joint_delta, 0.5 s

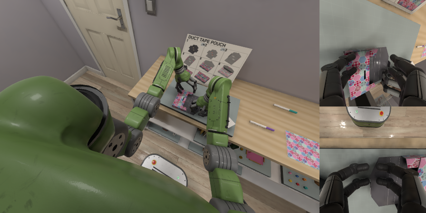R joints -20 2 62 50 126 149 49, 509 -13 28, -4 10 -99, -5 99 10, 13, tips 19 -14 131, 18 14 131, -18 15 131, -18 -15 130. L joints 4 15 60 34 162 135 -130, 605 103 82, 4 -51 -86, 5 -86 51, 80, tips 19 48 147, 18 -48 147, -18 -48 147, -18 48 147. Torso joints 596. Base. Camera 91 34 648, 46 26 -85, 49 -87 0

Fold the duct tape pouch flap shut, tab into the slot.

R495511483505514495513501t500500500i500501500m500500500r500500500 L503497487504519486503502t500499500i500498500m500482499r500500500 B500500500
